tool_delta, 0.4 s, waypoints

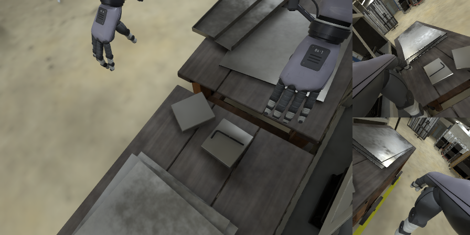R -259 478 482, 0 100 0, -60 0 -80, 96, tips 15 -12 123, 26 105 124, 5 106 125, -16 106 122, -40 102 103. L 169 464 274, 0 100 0, 60 0 80, 96, tips 15 12 123, 26 -105 124, 5 -106 125, -16 -106 122, -40 -102 103. Base. Camera 1390, -16 88 45, 98 18 0

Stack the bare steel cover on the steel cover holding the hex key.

R500500588 L500500499 B500500500
